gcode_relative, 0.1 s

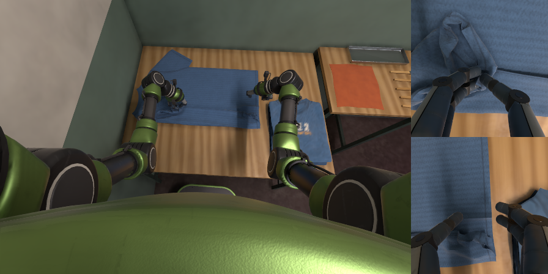R 634 -224 86, 31 1 -95, 1 -100 0, 53, tips 0 -36 145, 12 34 146, -12 34 147. L 577 185 38, 9 0 -100, 2 -100 0, 0, tips 0 9 146, 12 -6 147, -12 -5 147. Base. Camera 89 4 913, 34 3 -94, 7 -100 0

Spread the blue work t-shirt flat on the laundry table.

T2 M100 (thumb) 0.0 -1.8 0.3
T2 M100 (index) 0.0 1.6 0.9
